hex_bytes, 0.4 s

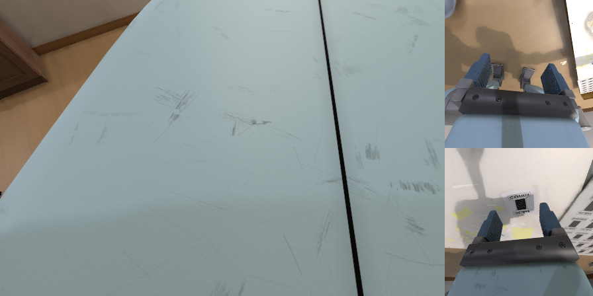R -137 907 707, 0 100 0, 59 0 81, 70. L -371 591 -23, 0 100 0, 17 0 99, 94. Camera 1054, 0 89 45, 100 0 0

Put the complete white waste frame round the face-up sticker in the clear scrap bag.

7CD7AF89C80688E7E2D098007FF800800800800000
